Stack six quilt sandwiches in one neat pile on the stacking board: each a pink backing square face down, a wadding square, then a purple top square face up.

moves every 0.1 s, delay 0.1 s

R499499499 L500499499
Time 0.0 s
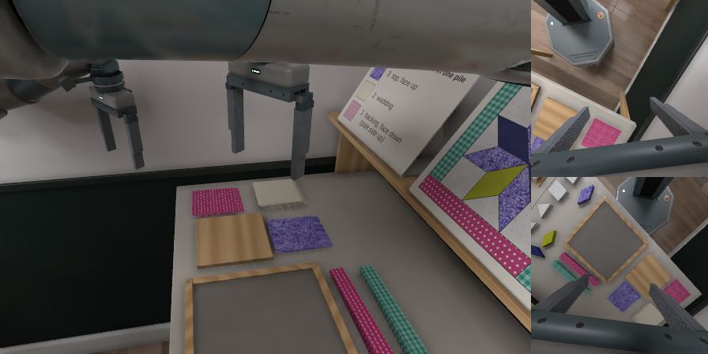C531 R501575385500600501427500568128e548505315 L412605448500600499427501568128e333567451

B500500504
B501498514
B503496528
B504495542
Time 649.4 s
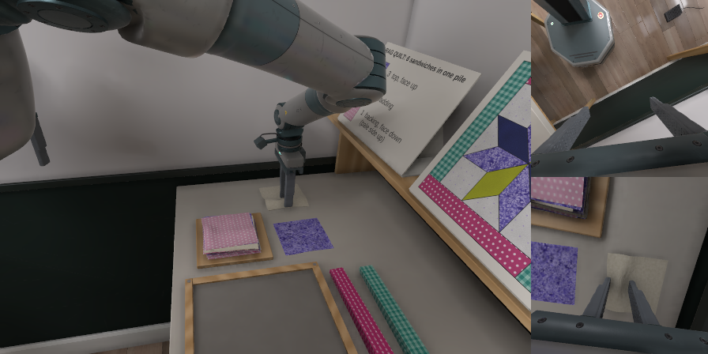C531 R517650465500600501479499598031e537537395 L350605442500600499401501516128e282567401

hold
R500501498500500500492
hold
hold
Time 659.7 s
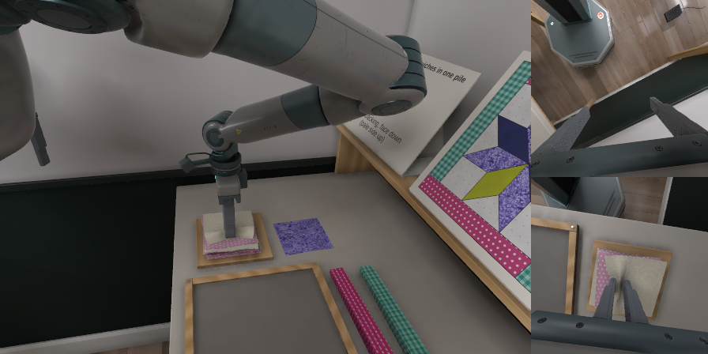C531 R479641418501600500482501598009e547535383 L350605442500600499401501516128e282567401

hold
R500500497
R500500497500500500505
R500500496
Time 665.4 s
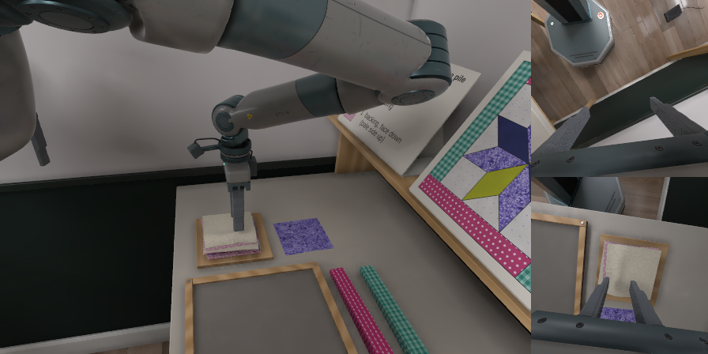C531 R484632417500600500483500599044e552529378 L350605442500600499401501516128e282567401

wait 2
R503505502500500499503
R507511505
R509517506500500499496
R509518504
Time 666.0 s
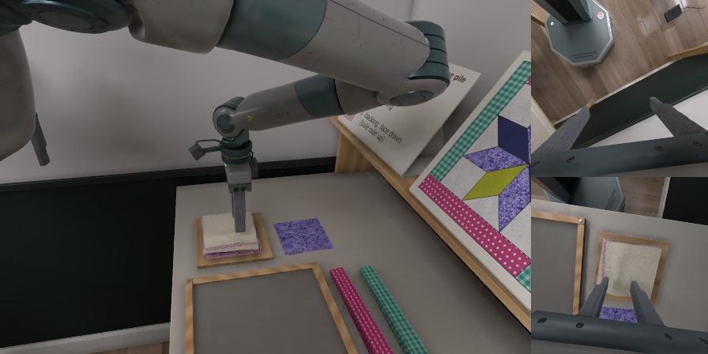C531 R486635418501600500483500599041e551530378 L350605442500600499401501516128e282567401

R506516502
R503512500500500500500
R501509499
R500506498
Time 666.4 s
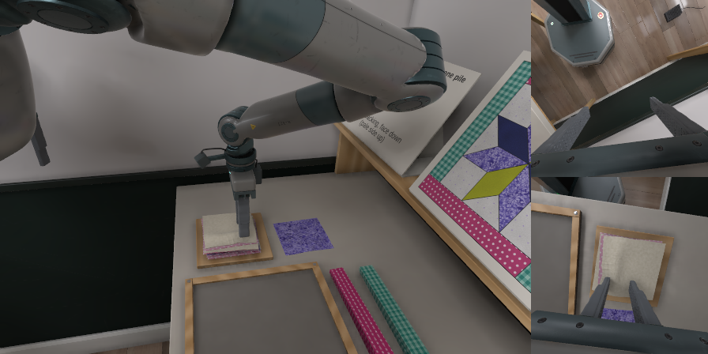C531 R488640419501600500483500599041e551532378 L350604442500600499401501516128e282567401

R500505498499500500500
hold
R500502499
R500501498499500500505
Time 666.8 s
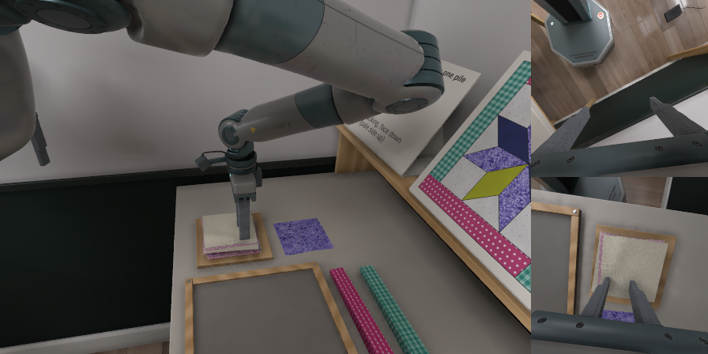C531 R488641419501600499483501599041e550533378 L350605442500600499401501516128e282567401

hold
R500500498500500500500
hold
R500500498
hold
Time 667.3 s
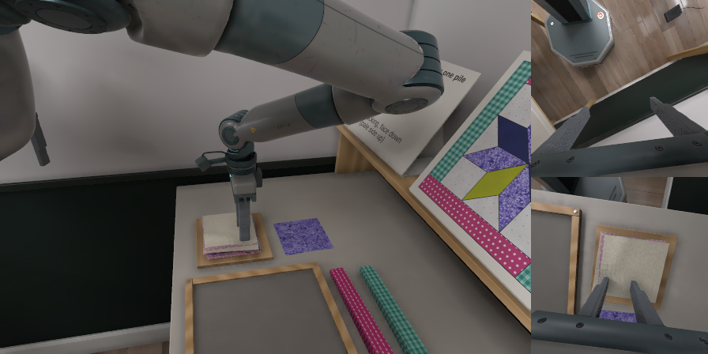C531 R488641418501600499483501599046e550533378 L350605442500600499401501516128e282567401

R500500498501500500504
R500500497
hold
hold
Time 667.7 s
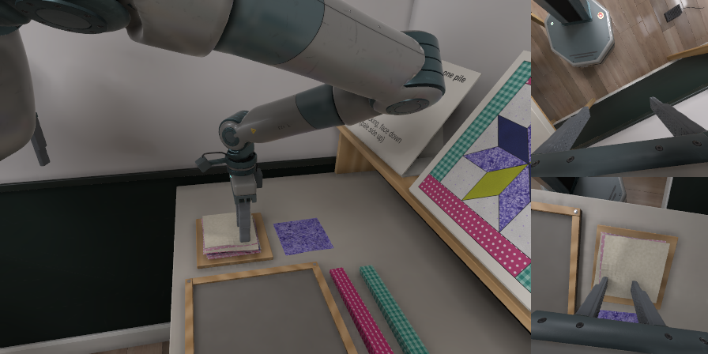C531 R488641418501600500483500599050e551533377 L350605442500600499401501516128e282567401

hold
hold
R500498499
R500495499
R499491499e501494503
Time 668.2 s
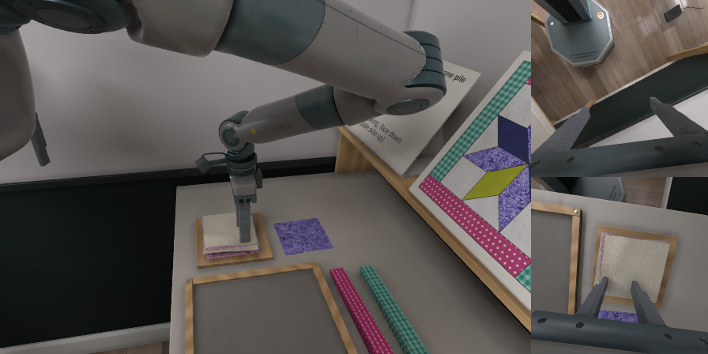C531 R488641418501600500483500599050e551533377 L350605442500600499401501516128e282568401

R501487499
R512483500
R526480501500500500497
R543485500500499500507
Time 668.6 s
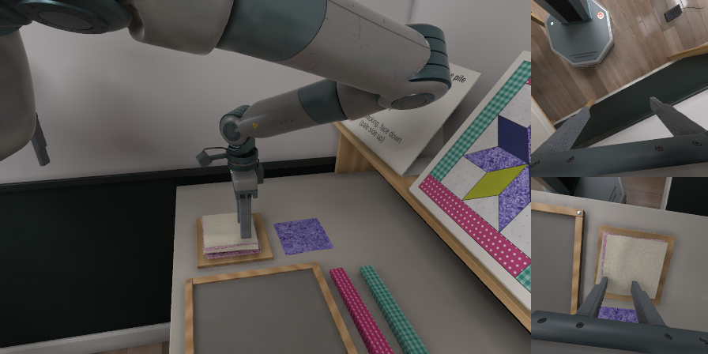C531 R491636418501600500483500599048e553529376 L349605442500600499401501516128e282568401

R556493498500498500506
R564503498501497500500
R568510499501497500500e515485471
R567521500
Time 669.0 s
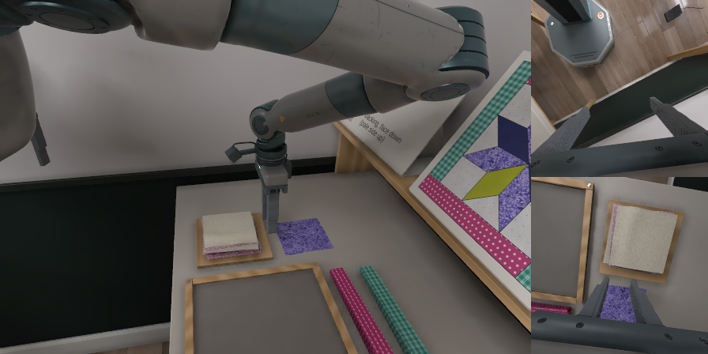C531 R509636418500600500480500598044e559523366 L350604442500600499401501516128e282568401

R563530501
R549536501
R533536500
R517526500
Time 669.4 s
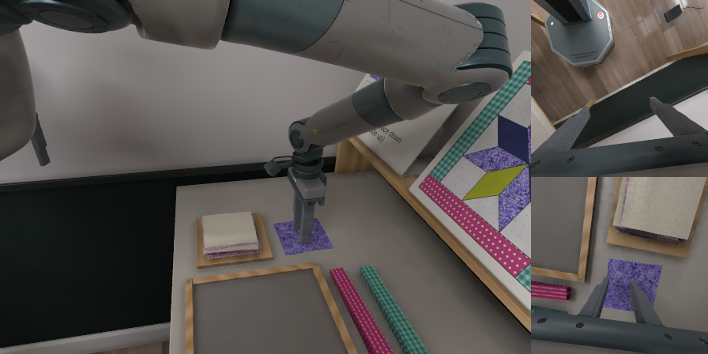C531 R526646419500600500479500598044e560524362 L350604442500600499401501516128e282567401

R507514499
hold
hold
hold
